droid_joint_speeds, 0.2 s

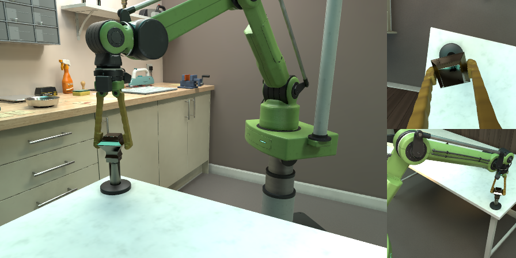R joints -29 42 114 0 89 -40, 800 418 127, 0 0 -100, -93 36 0, 62. Torso joints 182. Camera 791 1127 332, -27 -93 -24, -96 27 1

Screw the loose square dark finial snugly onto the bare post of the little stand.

[0.00, 0.00, 0.01, -0.01, 0.00, 1.79, 0.52, 0.000]
